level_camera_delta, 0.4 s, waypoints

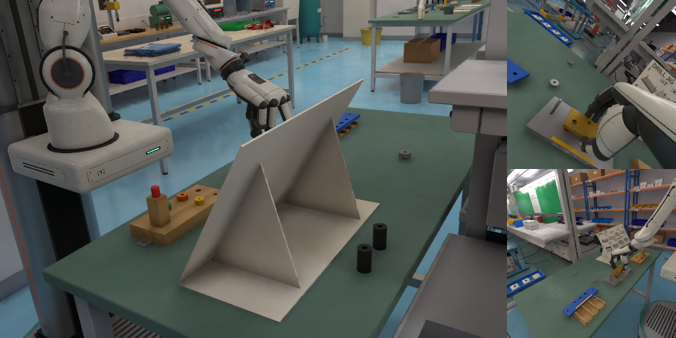R 22 397 1158, 5 100 -5, 83 -7 -55, 42, tips 20 31 176, 34 94 178, 9 95 178, -14 61 80, -31 60 72. Base. Camera 465, -3 37 93, 100 7 0

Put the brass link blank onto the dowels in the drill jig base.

R500503500500500500485t502526494i498487497m499488496r499500499l501500500 B500500500
